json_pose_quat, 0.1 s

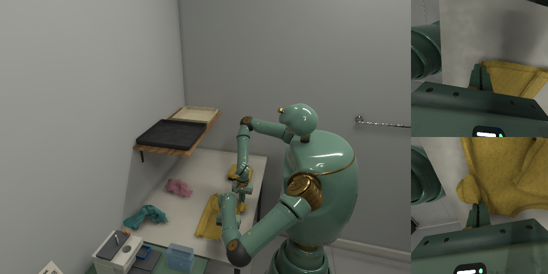R 354 -97 42, -1 0 -100, 100 0 -1, 3. L 370 154 29, -5 -1 -100, 100 0 -5, 2. Base. Camera 170 1057 1010, 29 -85 -43, -95 -30 -3
{"right": {"position": [0.354, -0.097, 0.042], "rotation": [0.003, -0.708, -0.706, 0.002], "gripper": 0.003}, "left": {"position": [0.370, 0.154, 0.029], "rotation": [0.014, -0.708, -0.705, 0.019], "gripper": 0.002}, "base": [0.000, 0.000, 0.000]}

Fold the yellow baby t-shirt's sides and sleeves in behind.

{"right": {"position": [0.360, -0.097, 0.050], "rotation": [0.019, -0.708, -0.706, 0.017], "gripper": 0.000}, "left": {"position": [0.373, 0.155, 0.032], "rotation": [0.031, -0.708, -0.705, 0.030], "gripper": 0.004}}
